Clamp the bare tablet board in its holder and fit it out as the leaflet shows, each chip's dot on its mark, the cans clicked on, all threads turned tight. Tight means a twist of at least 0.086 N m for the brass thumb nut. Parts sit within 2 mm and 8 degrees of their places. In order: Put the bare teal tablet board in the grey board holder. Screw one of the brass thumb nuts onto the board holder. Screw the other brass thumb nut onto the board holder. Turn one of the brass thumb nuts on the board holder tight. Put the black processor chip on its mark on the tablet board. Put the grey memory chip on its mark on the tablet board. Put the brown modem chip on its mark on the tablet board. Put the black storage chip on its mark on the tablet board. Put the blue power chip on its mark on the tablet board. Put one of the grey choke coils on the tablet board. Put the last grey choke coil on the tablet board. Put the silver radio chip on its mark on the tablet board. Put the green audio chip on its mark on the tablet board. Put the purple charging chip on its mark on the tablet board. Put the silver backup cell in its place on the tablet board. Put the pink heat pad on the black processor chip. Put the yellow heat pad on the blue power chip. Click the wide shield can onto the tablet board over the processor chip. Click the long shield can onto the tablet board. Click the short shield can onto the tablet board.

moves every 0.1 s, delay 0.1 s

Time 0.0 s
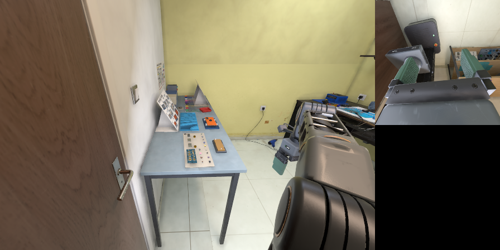C527 R588590342500600500598500518094e539546273 E489527

hold
B500500497
B501500490
B501500479
B502500467
R501500499 B503500456
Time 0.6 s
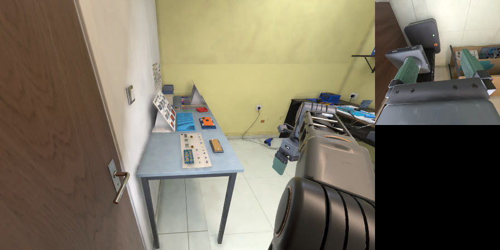C527 R588590342500600500598500518094e538546273 E489527

B503500447
B503500439
B504500433
B505500426
B505500422
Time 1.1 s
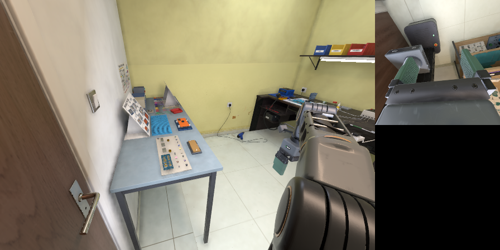C527 R588590342500600500598500518094e538546273 E489527

B505500418
R501500500 B505500417
B505500416
B505500416
B505500420
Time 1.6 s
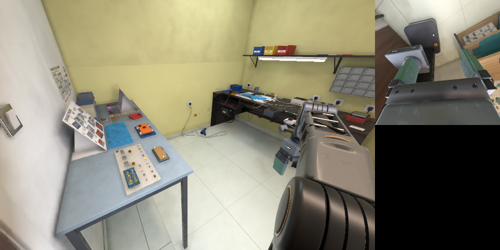C527 R589590342500600500598500518094e539546273 E489527

B505500424
B505500428
B504500435
B503500444
R499500500 B503500453
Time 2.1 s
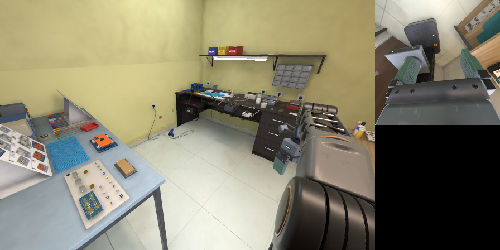C527 R589590342500600500598500518094e539546273 E489527

B503500463
B502500473
B501500484
R499499500 B502500493
B508500496
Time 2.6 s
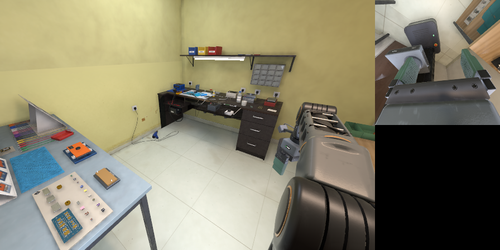C527 R588590342500600500598500518094e539546273 E489527

B519500491
B531500483
R500501502 B542499475
B552498469
R501501501 B560498465
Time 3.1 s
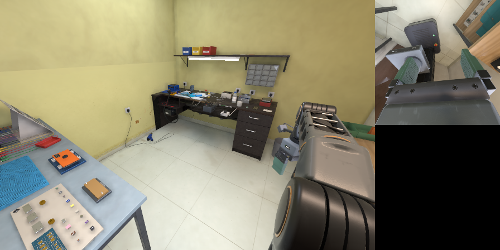C527 R588590342500600500598500518094e539546273 E489527

B564498465
B567498463
B568497462
R500500500 B567497463
B562498467
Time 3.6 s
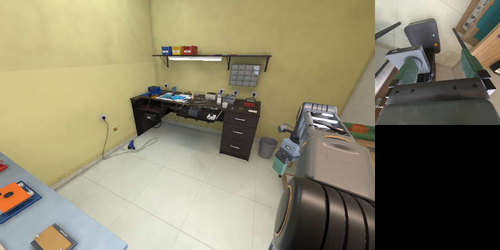C527 R588590342500600500598500518094e539546273 E489527

B554498473
B547499475
B536499480
R500499499 B525499488
B513500494
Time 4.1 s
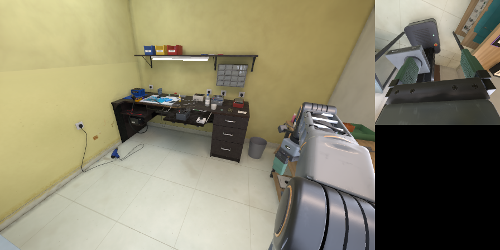C527 R588590342500600500598500518094e539546273 E489527

B505500500
B504500503
B508500505
B512500508
B516500510
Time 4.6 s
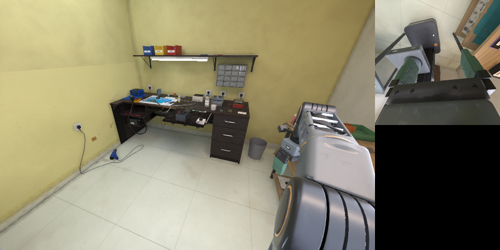C527 R588590342500600500598500518094e539546273 E489527

B520500513
B525500515
B529500518
B533500520
R499500501 B536501522
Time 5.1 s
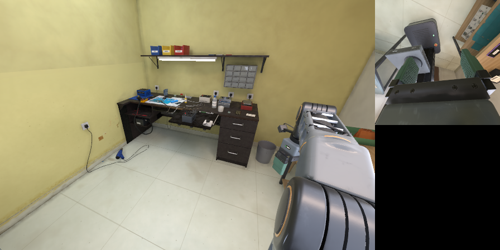C527 R588590342500600500598500518094e539546271 E489527

B540501525
B543501526
B547501526
B550501529
B554501531
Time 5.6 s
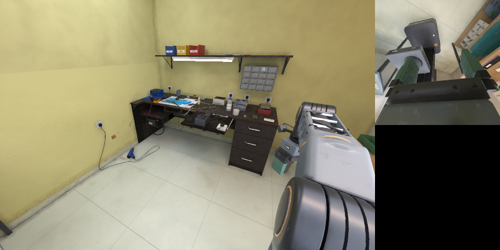C527 R588590342500600500598500518094e539546273 E489527

B556502533
B559502535
B562502537
B565502537
B567502539
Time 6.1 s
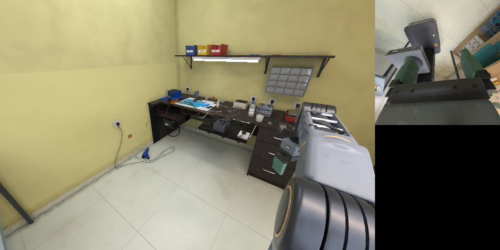C527 R588590342500600500598500518094e539546273 E489527

B568503540
B571503541
B573503542
B574503541
B575503544
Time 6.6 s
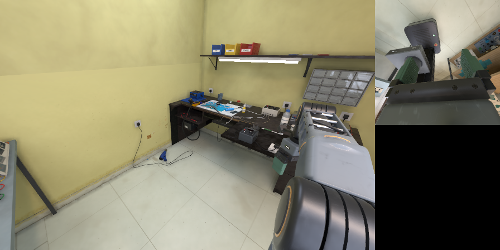C527 R588590342500600500598500518094e539546273 E489527

B577503544
B578503545
B579504546
B579504546
B579503545
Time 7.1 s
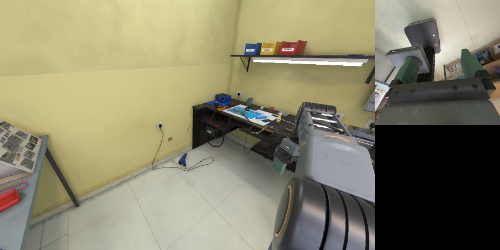C527 R588590342500600500598500518094e540546269 E489527

B579503544
B580504546
B579504547
B577503544
B578503543
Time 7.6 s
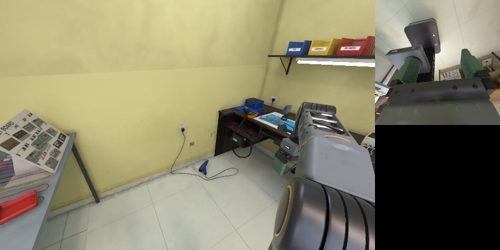C527 R588590342500600500598500518094e539546273 E489527

B577503544
B576504545
B573503543
B572503541
B571503539
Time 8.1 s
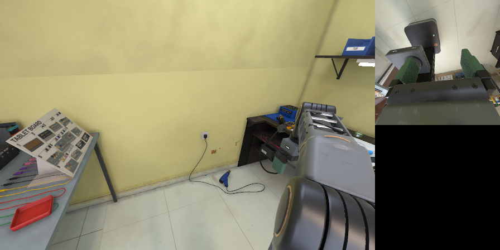C527 R588590342500600500598500518094e539546273 E489527

B569503540
B566503537
B563503536
B561502534
B559502533
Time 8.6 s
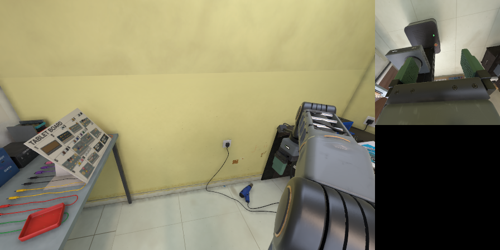C527 R588590342500600500598500518094e539546273 E489527

B556502531
B553502531
B549502527
B546502526
B542502524
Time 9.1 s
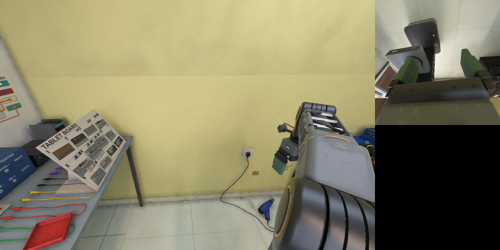C527 R588590342500600500598500518094e539546271 E489527

B539501521
B535501518
R501500499 B532501516
B528501515
B524501511
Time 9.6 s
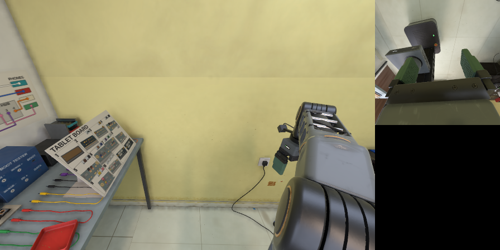C527 R588590342500600500598500518094e539546273 E489527

B520501509
B516500507
B511500505
B507500504
hold
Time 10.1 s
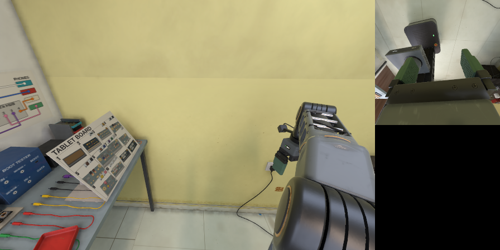C527 R588590342500600500598500518094e539546273 E489527

hold
hold
B499500501
B496500503
B490500507
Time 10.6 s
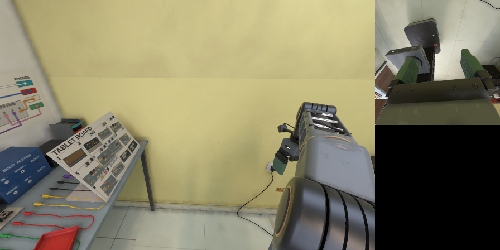C527 R588590342500600500598500518094e539546273 E489527

B482500512
B475500518
B470499524
B464499529
B458498531
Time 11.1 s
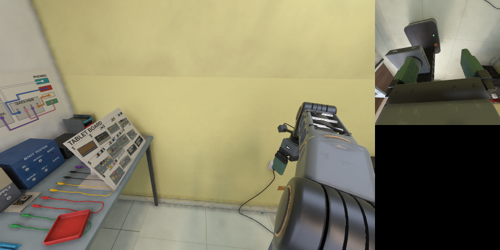C527 R588590342500600500598500518094e539546275 E489527

R500500499 B452498533
B447498536
B442497537
B439497541
B434497543
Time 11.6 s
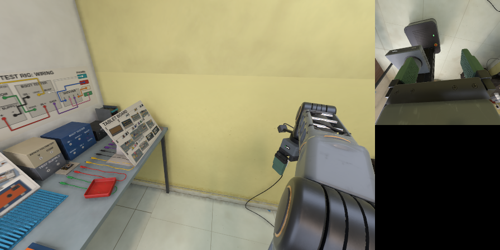C527 R588590342500600500598500518094e539546273 E489527

B431497543
B428496546
B426496547
B425496546
R500500500 B424496546
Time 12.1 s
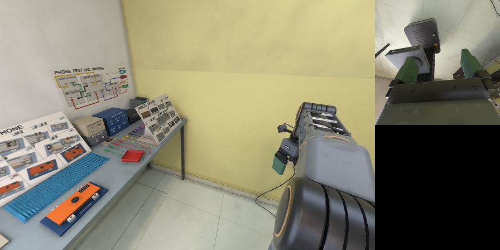C527 R588590342500600500598500518094e538546277 E489527

B423496547
B424496546
B424496546
R500500501 B425496546
B428496544
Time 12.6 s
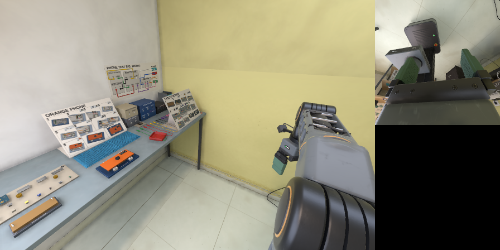C527 R588590342500600500598500518094e538546277 E489527

B431497542
B433497540
B438497538
B441497537
B446498533
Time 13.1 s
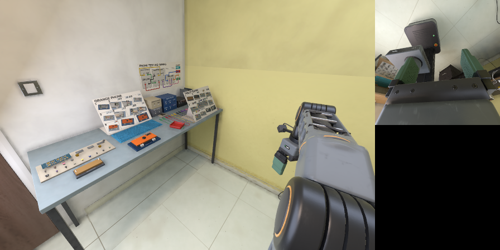C527 R588590342500600500598500518094e539546273 E489527

R501500500 B451498529
B456498527
B462499523
B467499518
B474499514
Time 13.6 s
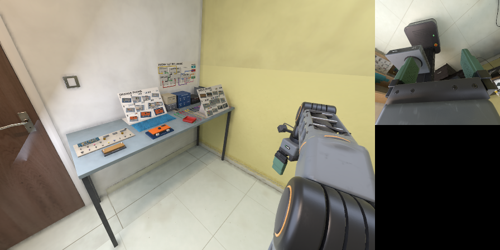C527 R588590342500600500598500518094e539546273 E489527

B481499511
B487499506
hold
R500500500 B500499503
B507499507
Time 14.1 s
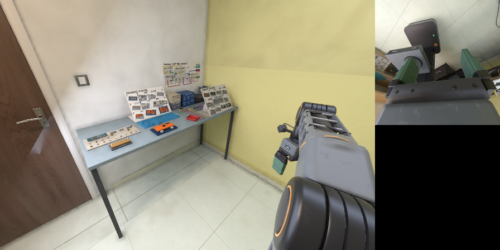C527 R588590342500600500598500518094e539546273 E489527

B514500513
B522500519
B529500525
B535501530
B540501535
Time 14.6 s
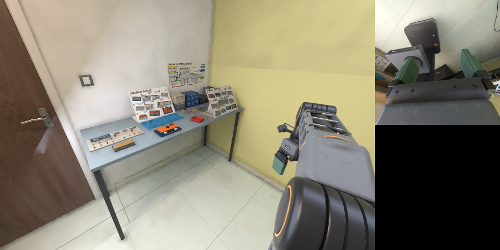C527 R588590342500600500598500518094e539546273 E489527

B546502538
B551502540
B557503545
R499500501 B561503546
B565504548
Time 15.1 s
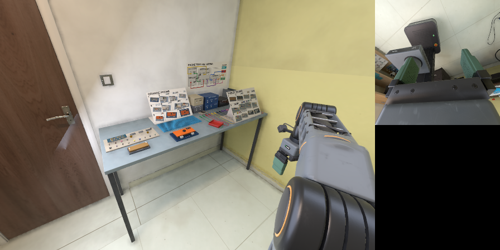C527 R588590342500600500598500518094e539546273 E489527

B568504548
B571505549
B574505550
B576505550
B576505548
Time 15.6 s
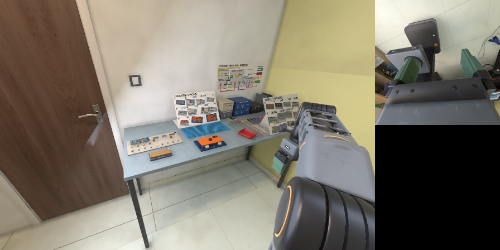C527 R588590342500600500598500518094e539546273 E489527

B576505548
B575504548
B575504546
B573504547
B570504546
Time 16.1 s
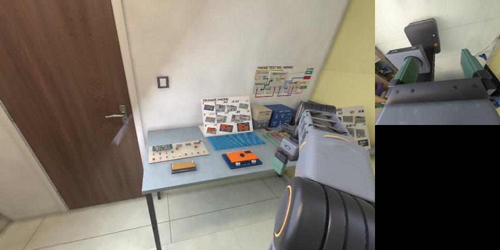C527 R588590342500600500598500518094e539546273 E489527

B568504543
B565503540
B561503538
B555503536
B551503533
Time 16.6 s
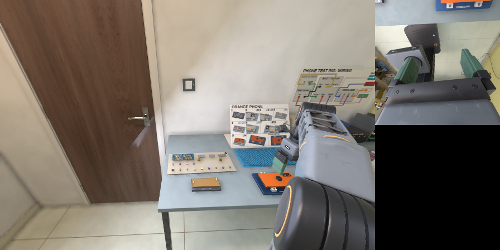C527 R588590342500600500598500518094e539546273 E489527

B545502526
B540502522
B533501519
R501500499 B526501514
R501500499 B519501508
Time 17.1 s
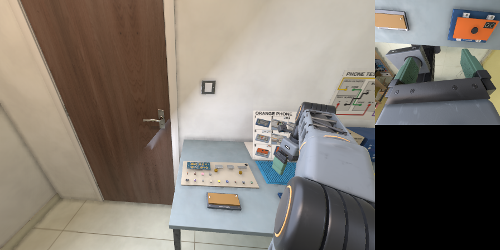C527 R588590342500600500598500518094e539546273 E489527

B512501505
B506501502
hold
hold
hold
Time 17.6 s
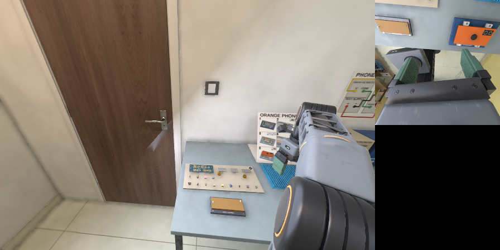C527 R588590342500600500598500518094e539546273 E489527

hold
B500500500 E499501
E490515
E471541
E450570
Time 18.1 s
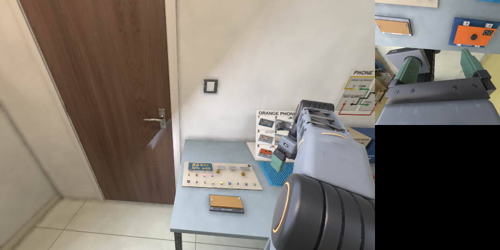C532 R581588347500600500597500524094e536544276 E486532

E438586
E443580
E462553
hold
hold
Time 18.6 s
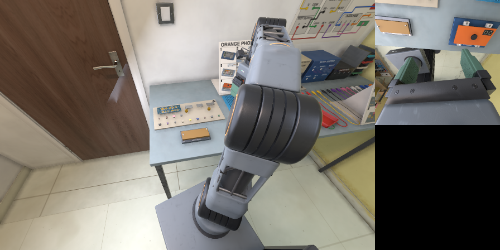C550 R553582366500600500589500545094e525538286 E473550

hold
hold
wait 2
R486500505
R471501510500501500500
R459503514
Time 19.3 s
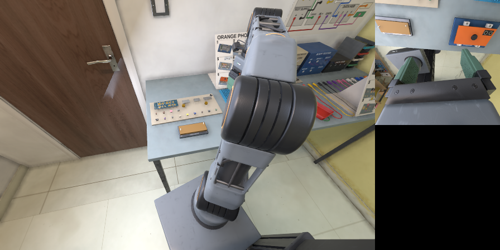C550 R548582368500600500589500545094e524538287 E473551

R454505516500502500500
R449508518
R445510519500502501500
R445512519500502501500
R446514519501502501500
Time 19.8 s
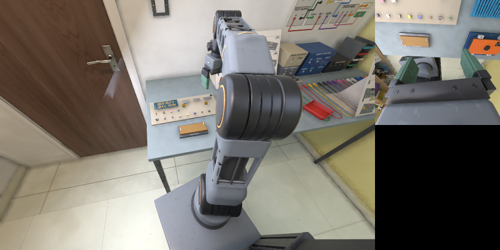C550 R522586377500600500591500542094e521539293 E473551

R448516518501502500500
R452517517500502500500
R459518514500502501500
R469517511
R482511506
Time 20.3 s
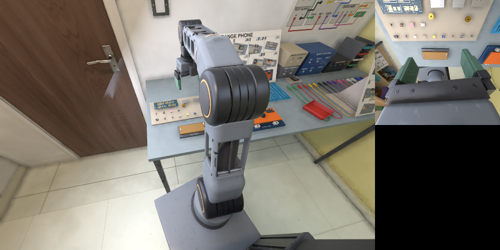C550 R498594385500600500592500539094e516542303 E473551

hold
R500500501
hold
hold
hold
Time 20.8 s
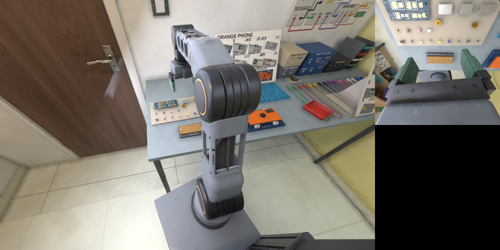C550 R495596386500600500592500539094e515542304 E473551

R489505505500489500500
R477512511500477500500
R469522515500467500500
R467530516500460500472
R466538516500455500500
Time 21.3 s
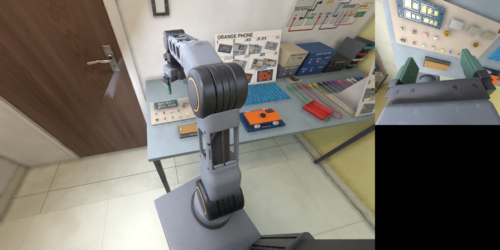C550 R484604392500600500567500574094e510546312 E473551

R467544516500452500500
R472547513500453500500
R478546510501457500500
R484541507501463501500
R490533505500471501500
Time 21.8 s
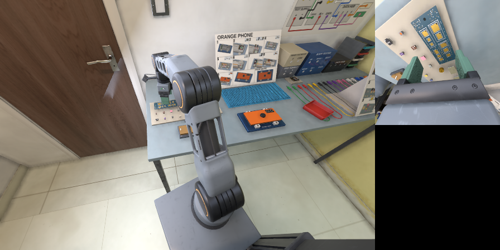C550 R471627398500600500494500600066e503554323 E473551

R495519503500483500500
hold
R500500500
hold
hold
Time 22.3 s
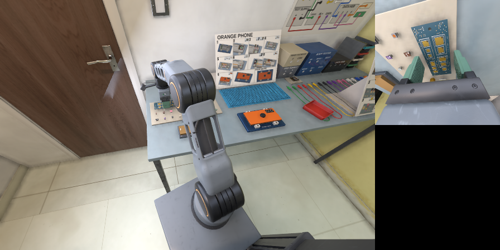C550 R469632399500600500479500598066e501556325 E473551

R500504499500499500500
R500507499
R500508500500499500500
R500505500
R500502500
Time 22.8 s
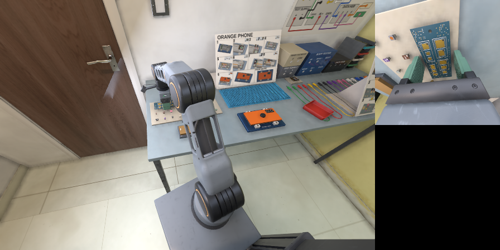C550 R469635398500600500478500597066e501557325 E473551

hold
hold
hold
R500500500500500500485
hold
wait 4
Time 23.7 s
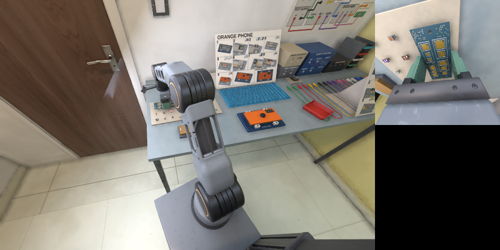C550 R469635398500600500478500597055e501557325 E473551

hold
R500500500500500500495
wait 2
R500486500
R503475498
R514476491
R528489483500501500500
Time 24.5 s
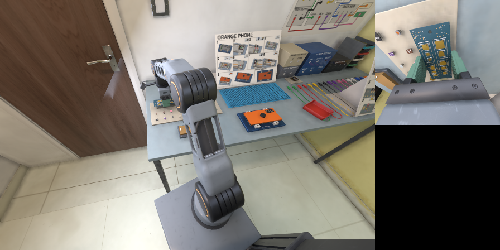C550 R471628397500600500478500597055e503553322 E473551

R541495474
R550496468500501500500
R554496465
R554497465499501500500
R547498469
